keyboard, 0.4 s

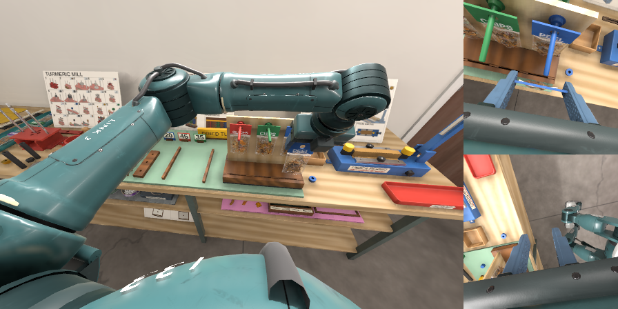R 413 155 160, 0 100 -1, -10 -1 -99, 35. L 194 265 330, 5 87 50, 100 0 -10, 69. Base. Head 14 42. Camera 487, 0 67 74, 100 0 0

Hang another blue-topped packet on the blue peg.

L> d5 w2 x8
